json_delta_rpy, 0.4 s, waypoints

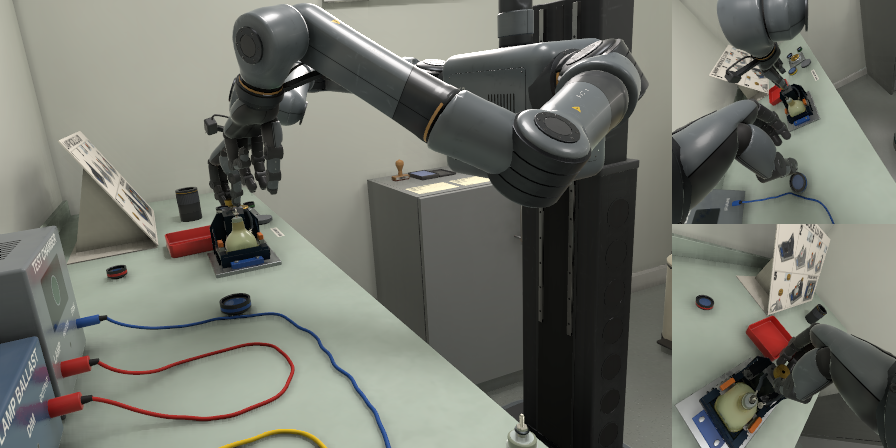R 584 -221 120, 0 0 -100, 29 -96 0, 16, tips 15 31 123, 25 64 124, 6 63 124, -13 41 61. L 583 38 188, 0 0 -100, -17 99 0, 30, tips 17 -24 123, 26 -70 125, 6 -71 125, -13 -40 67. Base. Camera 795 788 322, -38 -89 -26, -90 42 -10

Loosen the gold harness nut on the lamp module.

{"right": {"position": {"x": -1.2, "y": -1.7, "z": 0.5}, "rotation": {"roll": 0.0, "pitch": 0.1, "yaw": 52.5}, "grip": 0.01, "thumb": {"thumb_x": 4.5, "thumb_y": 21.0, "thumb_z": -7.0}, "index": {"index_x": -1.0, "index_y": -9.2, "index_z": -3.0}, "middle": {"middle_x": 0.0, "middle_y": -8.0, "middle_z": -3.0}, "ring": {"ring_x": 0.0, "ring_y": 1.0, "ring_z": -4.0}}, "left": {"position": {"x": -0.8, "y": -0.8, "z": 0.5}, "rotation": {"roll": 0.1, "pitch": -0.1, "yaw": 0.0}, "thumb": {"thumb_x": 0.1, "thumb_y": 0.3, "thumb_z": 0.1}, "index": {"index_x": -0.3, "index_y": -0.2, "index_z": 0.0}, "middle": {"middle_x": 0.0, "middle_y": -0.2, "middle_z": 0.1}, "ring": {"ring_x": 0.0, "ring_y": 0.0, "ring_z": 0.1}}}
